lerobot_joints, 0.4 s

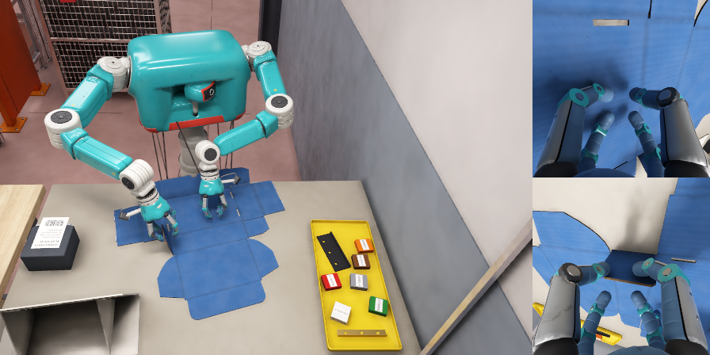R joints 79 50 -73 77 91 -65 -91, 604 -204 77, 26 24 -94, -69 73 0, 40, tips 0 -27 123, 27 0 123, 0 26 123, -27 0 123. L joints 86 14 -82 78 -121 74 128, 528 -39 21, 45 -3 -89, 67 68 31, 30, tips 0 22 123, 21 0 123, 0 -21 123, -22 0 123. Torso joints 429. Base. Camera 1393 -241 1061, -66 29 -70, 34 94 7
{"right_j1.pos": 79.4, "right_j2.pos": 50.1, "right_j3.pos": -73.2, "right_j4.pos": 77.2, "right_j5.pos": 90.6, "right_j6.pos": -65.1, "right_j7.pos": -90.8, "right_grip.pos": 31, "right_thumb_x.pos": 0.0, "right_thumb_y.pos": -26.5, "right_thumb_z.pos": 123.3, "right_index_x.pos": 26.5, "right_index_y.pos": 0.0, "right_index_z.pos": 123.1, "right_middle_x.pos": 0.0, "right_middle_y.pos": 26.4, "right_middle_z.pos": 123.3, "right_ring_x.pos": -26.9, "right_ring_y.pos": 0.0, "right_ring_z.pos": 123.2, "left_j1.pos": 86.0, "left_j2.pos": 14.5, "left_j3.pos": -82.4, "left_j4.pos": 77.6, "left_j5.pos": -120.8, "left_j6.pos": 74.4, "left_j7.pos": 128.3, "left_grip.pos": 24, "left_thumb_x.pos": 0.0, "left_thumb_y.pos": 21.8, "left_thumb_z.pos": 122.9, "left_index_x.pos": 21.3, "left_index_y.pos": 0.0, "left_index_z.pos": 122.6, "left_middle_x.pos": 0.0, "left_middle_y.pos": -21.4, "left_middle_z.pos": 122.7, "left_ring_x.pos": -21.5, "left_ring_y.pos": 0.0, "left_ring_z.pos": 123.1, "t1.pos": 429.5, "forward.pos": 0.0, "left.pos": 0.0, "turn_left.pos": 0.0}

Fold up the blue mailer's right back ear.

{"right_j1.pos": 80.4, "right_j2.pos": 42.4, "right_j3.pos": -73.9, "right_j4.pos": 73.7, "right_j5.pos": 87.5, "right_j6.pos": -64.6, "right_j7.pos": -86.1, "right_grip.pos": 31, "right_thumb_x.pos": 0.0, "right_thumb_y.pos": -26.0, "right_thumb_z.pos": 123.2, "right_index_x.pos": 26.0, "right_index_y.pos": 0.0, "right_index_z.pos": 123.0, "right_middle_x.pos": 0.0, "right_middle_y.pos": 26.6, "right_middle_z.pos": 123.4, "right_ring_x.pos": -27.2, "right_ring_y.pos": 0.0, "right_ring_z.pos": 123.5, "left_j1.pos": 84.7, "left_j2.pos": 13.6, "left_j3.pos": -83.6, "left_j4.pos": 76.3, "left_j5.pos": -121.3, "left_j6.pos": 73.2, "left_j7.pos": 128.1, "left_grip.pos": 51, "left_thumb_x.pos": 0.0, "left_thumb_y.pos": 21.8, "left_thumb_z.pos": 123.7, "left_index_x.pos": 49.3, "left_index_y.pos": 0.0, "left_index_z.pos": 127.6, "left_middle_x.pos": 0.0, "left_middle_y.pos": -55.9, "left_middle_z.pos": 126.8, "left_ring_x.pos": -21.4, "left_ring_y.pos": 0.0, "left_ring_z.pos": 123.3, "t1.pos": 428.6, "forward.pos": 0.0, "left.pos": 0.0, "turn_left.pos": 0.0}
